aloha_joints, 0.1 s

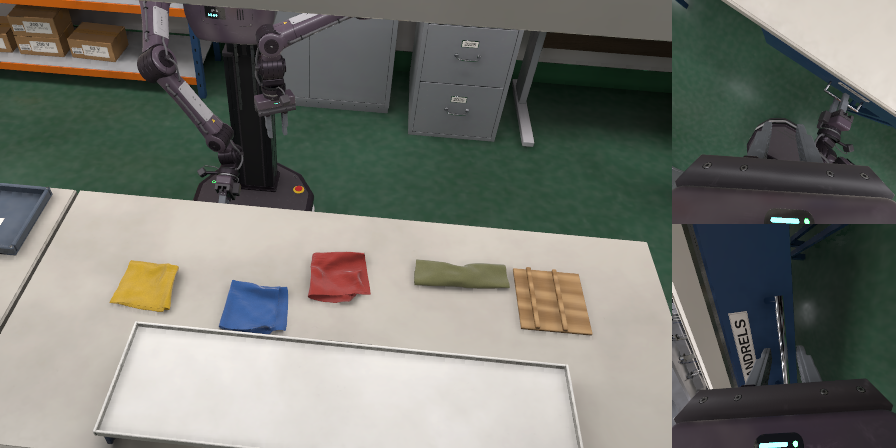R joints 63 -8 -140 60 -16 -62 64, 549 32 703, 87 0 -50, -50 0 -87, 35. L joints 114 46 -119 122 -73 0 9, 425 199 962, 12 6 -99, 44 -90 0, 34. Torso joints 751. Base. Camera 1907 477 2130, -69 -4 -72, -9 100 3
[1.982, 0.807, -2.076, 2.130, -1.276, -0.007, 0.152, 0.31, 1.094, -0.136, -2.439, 1.046, -0.283, -1.083, 1.115, 0.32, 0.751, 0.000, 0.000, 0.000]

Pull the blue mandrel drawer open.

[1.982, 0.807, -2.076, 2.130, -1.276, -0.007, 0.152, 0.31, 1.095, -0.136, -2.446, 1.050, -0.271, -1.090, 1.120, 0.35, 0.751, 0.000, 0.000, 0.000]
